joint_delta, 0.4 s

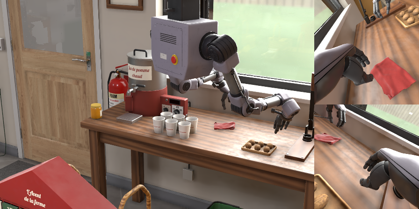R joints 25 -5 65 37 -66 -44, 576 -93 882, -7 28 -96, 75 65 13, 32, tips 15 23 124, 23 70 125, 5 70 125, -13 70 121, -33 71 109. L joints 24 10 75 37 -79 -50, 559 267 908, -7 0 -100, -67 74 5, 32, tips 15 -23 124, 23 -70 125, 5 -70 125, -11 -41 66, -27 -37 60. Torso joints 597. Base. Camera -1338 -1727 1850, 54 78 -32, 82 -57 -1

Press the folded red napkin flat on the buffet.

R500500500500500500501t500501500i500500500m500499500r500500500l500500500 L464507520472525481501t500500500i500500500m500500500r500500499l499500500 B500500500
